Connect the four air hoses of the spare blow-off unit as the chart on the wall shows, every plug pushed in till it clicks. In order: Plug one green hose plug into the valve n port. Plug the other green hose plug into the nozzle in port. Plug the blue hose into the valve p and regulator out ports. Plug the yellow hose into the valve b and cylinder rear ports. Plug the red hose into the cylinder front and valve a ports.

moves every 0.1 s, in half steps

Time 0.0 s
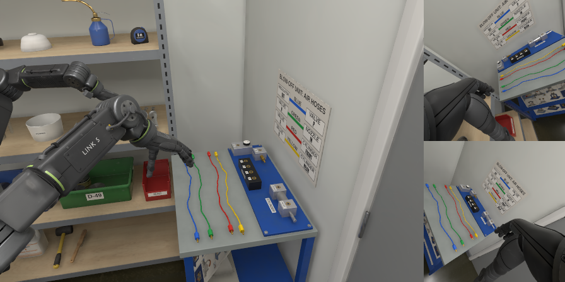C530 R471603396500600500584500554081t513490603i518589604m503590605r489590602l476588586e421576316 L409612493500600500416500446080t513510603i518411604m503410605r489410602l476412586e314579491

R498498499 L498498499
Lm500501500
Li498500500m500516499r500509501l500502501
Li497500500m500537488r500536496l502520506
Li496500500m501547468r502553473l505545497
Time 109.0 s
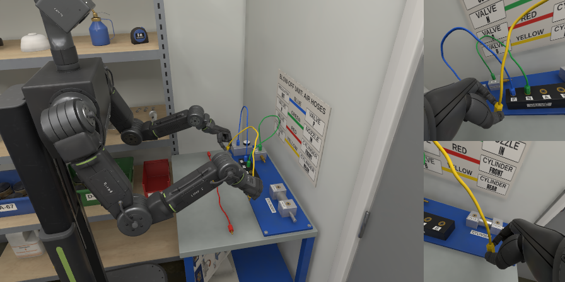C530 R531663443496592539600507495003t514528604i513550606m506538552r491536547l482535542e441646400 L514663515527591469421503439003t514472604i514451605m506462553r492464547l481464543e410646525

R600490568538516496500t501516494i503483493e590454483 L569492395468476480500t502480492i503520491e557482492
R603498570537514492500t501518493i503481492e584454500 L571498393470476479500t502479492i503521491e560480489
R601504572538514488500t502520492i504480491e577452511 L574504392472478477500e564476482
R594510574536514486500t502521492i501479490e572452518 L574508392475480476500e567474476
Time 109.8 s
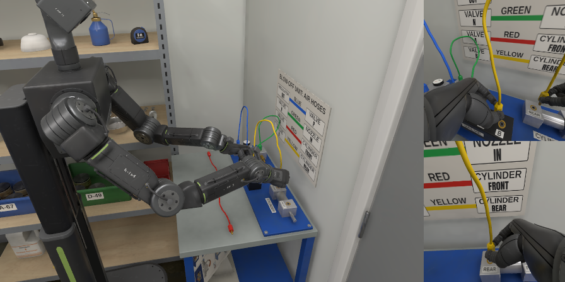C530 R558665465510572568599502484000t514530604i513548605m506538552r491536547l482535542e463632403 L536665485552573455435500424003t514472604i514451605m506462553r492464547l481464543e428640517

R511508513 L511508478
R503504507503502497500 L502504490
Rt500513495i503486495 Lt502486495i502515494
Rt499508497i502491497 Lt501491498i501509497
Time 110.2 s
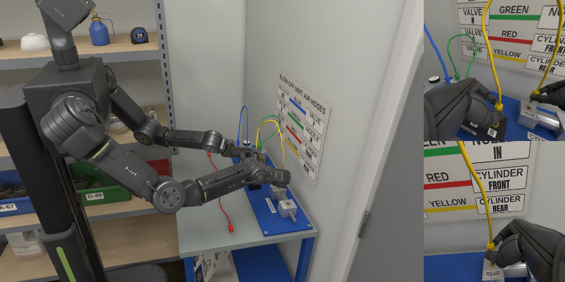C530 R560666466512571570598500483001t515530604i514550605m506538552r491536547l482535542e464631405 L537666483554571455436500423003t514472604i514451606m506462553r492464547l481464543e429639514

Lt501491497
hold
hold
hold
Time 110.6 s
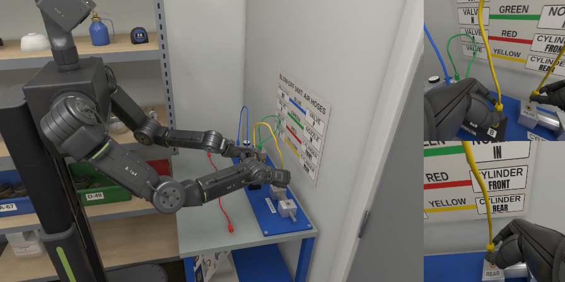C530 R560666466512571570598500482003t514528604i514550606m506538552r491536547l482535542e464632405 L538666483554571455436500423004t514473604i514451606m506462553r492464547l481464543e429639514

hold
hold
hold
hold
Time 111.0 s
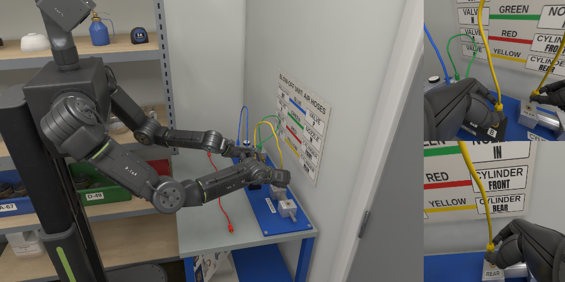C530 R560666466512571570598500482003t514528604i514550606m506538552r491536547l482535542e464632405 L538666483554571455436500423004t514473604i514451606m506462553r492464547l481464543e429639514

R496498501 L498500502
R496506499 L497508503
R497516497 L497518505
R497522497 L495524505
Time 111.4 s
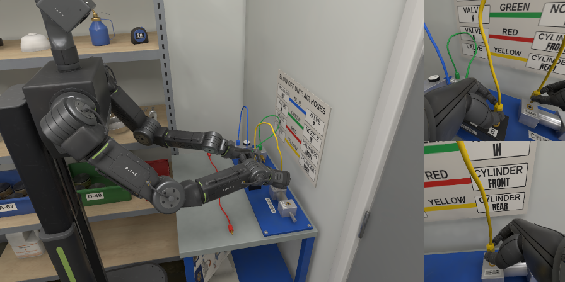C530 R559668466512571570598500482003t514528604i514550606m506538552r491536547l482535542e464632405 L537668483554571455436499423004t514473604i514451606m506462553r492464547l481464543e428640514

R497524497 L495524505
R497520497 L495520503
R496516499 L497516503
R496512499 L498512500
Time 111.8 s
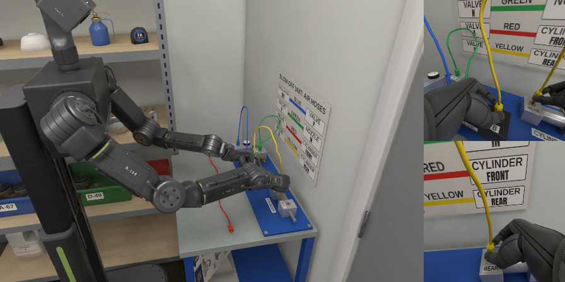C530 R559671466512571570598500482003t514528604i514550606m506538552r491536547l482535542e464632406 L537671484554571455436500423004t514473604i514451606m506462553r492464547l481464543e428640514

R498508502 L498510500
R498506502 L498508500
R498504502 L498506500
R498504502
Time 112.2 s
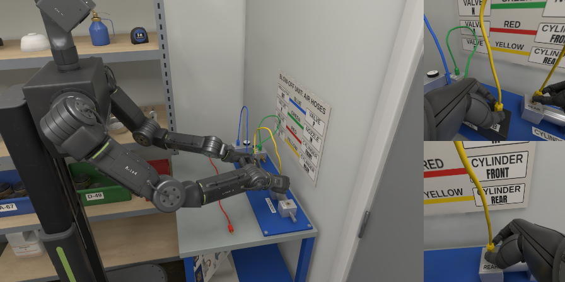C530 R559672466512571570598500482003t514528604i514550606m506538552r491536547l482535542e464631406 L537673484554571455436500423003t515473604i514451606m506462553r492464547l481464543e428640513

Lt500489497i501510496
Rt500512496i501487495 Lt500487496i501513495
Rt501514495i502485494 Lt500485495i502515494
Rt501516494i502483493 Lt501483493i503517493
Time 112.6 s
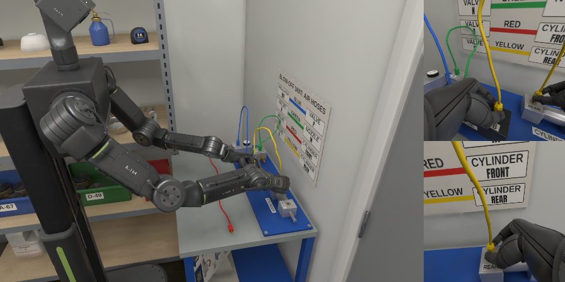C530 R560673466512571570598500482003t514528604i514550605m506538552r491536547l482535542e464631406 L537673484554571455436500423003t515472604i514451605m506462553r492464547l481464543e428640513

Rt501518493i503481492 Lt500481492i503519492
Rt501520492i503480491 Lt501479492i503521491
Rt501521491i504479490 Lt500480492i500521490
hold
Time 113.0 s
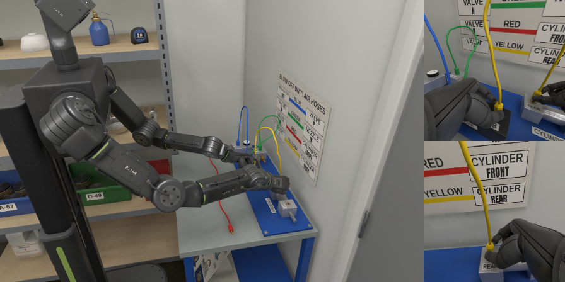C530 R559673466512571570598500482002t514529604i515550605m506538552r491536547l482535542e464631406 L537673484554571455436500423002t514472604i515451605m506462553r492464547l481464543e428640513

R498500502t503528487i503472485 L500502500t502473487i504528485
R497504503t504529486i505471484 L500504500t503471486i504529484
R495506503i506470483 L500508498i505529483
R495510503t503529485 L498512498
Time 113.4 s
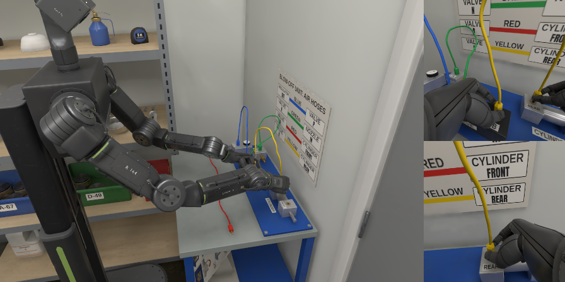C530 R559673466513571570598500482002t514529604i513549605m506538552r491536547l482535542e464631407 L538673484554571455436500423002t515471604i513451605m506462553r492464547l481464543e428640513

R495514503 L498514498
R495516503 L498516500
R495516503 L498514498
R496512501
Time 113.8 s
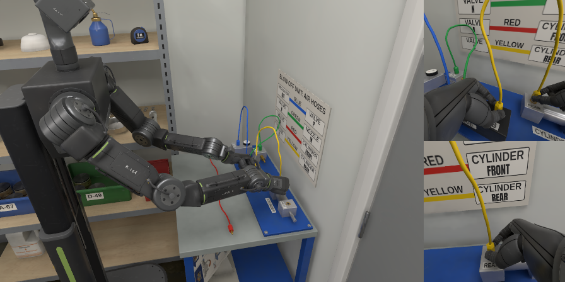C530 R559674466513571570598499482002t514530604i513550605m506538552r491536547l482535542e464631407 L538674484554571455436500423002t516472604i513451605m506462553r492464547l481464543e428640512

L498512500
Lt500471485i506528484
hold
hold
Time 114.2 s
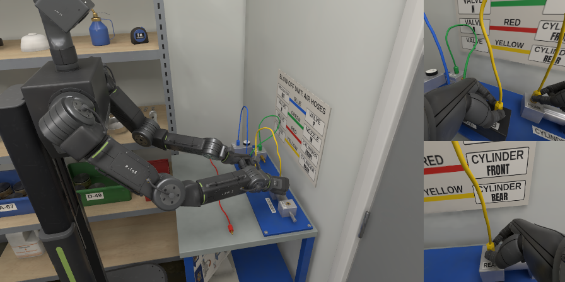C530 R559674466513570570598499482001t515530604i513550605m506538552r491536547l482535542e464631407 L537674484555570455436500423002t516471604i513451605m506462553r492464547l481464543e428640512

R498506502t501525489i505474487 L498506500t499475488i505525487
R498502502t500511496i502488496 L498502500t499489496i502511496
R497498503t500499500i499500500 L498500500t500501500i499500500
R496494501t500499500i499501500 L498496498t500501500i500499500
